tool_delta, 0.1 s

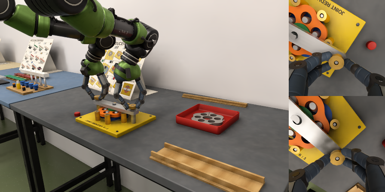R -54 267 798, 9 100 -1, 98 -8 16, 20, tips 0 -20 146, 12 17 146, -12 18 147. L -200 269 929, 8 100 -4, -95 9 31, 21, tips 0 20 145, 12 -18 147, -12 -17 146. Base. Camera 1202, -1 29 96, 100 4 0

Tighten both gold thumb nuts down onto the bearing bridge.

R500500500502495580485t500517494i500489496m500487495 L500501500498506579485t500485495i500513496m500510497 B500500500
